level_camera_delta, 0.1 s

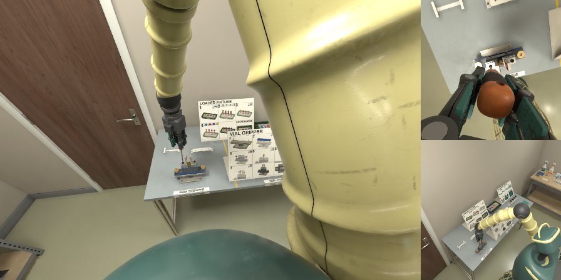R -150 461 479, 0 100 0, 91 0 -41, 30. Camera 750, 0 68 73, 100 0 0

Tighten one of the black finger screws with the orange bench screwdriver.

R500498500501500500491
